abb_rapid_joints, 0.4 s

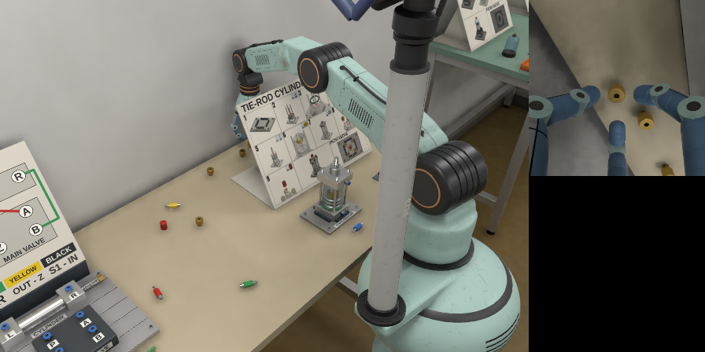R joints 3 67 43 0 66 -139, 689 -33 49, 0 0 -100, -72 70 0, 38, tips 0 -27 146, 24 14 147, -23 14 146. Torso joints 320. Base. Camera -421 741 916, 64 -47 -61, -60 -80 0
MoveAbsJ [2.8,66.7,43.0,0.4,66.4,-138.9], vmax, fine, tool0;
g_MoveTo 37.9;
Set_thumb [0.0,-27.0,146.4];
Set_index [23.7,13.6,146.7];
Set_middle [-22.8,13.6,146.1];
Set_torso [319.8];
Set_base [0.0,0.0,0.0];

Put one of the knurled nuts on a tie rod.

MoveAbsJ [2.7,68.9,41.9,0.5,65.3,-131.9], vmax, fine, tool0;
g_MoveTo 38.1;
Set_thumb [0.0,-27.3,146.4];
Set_index [24.4,14.0,146.7];
Set_middle [-23.0,13.6,146.0];
